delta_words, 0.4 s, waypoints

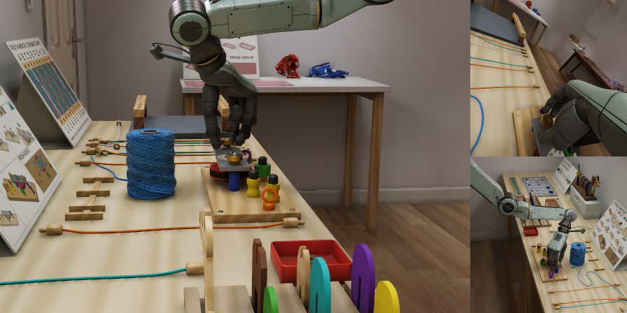R -16 232 1242, 0 100 -1, 65 0 76, 36, tips 20 28 148, 31 84 150, 8 84 150, -13 48 79. Camera 318, 0 21 98, 100 -1 0

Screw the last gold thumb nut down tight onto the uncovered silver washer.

R down 2 ccw 32 close 1t500500500i500500500m500500500r500500500
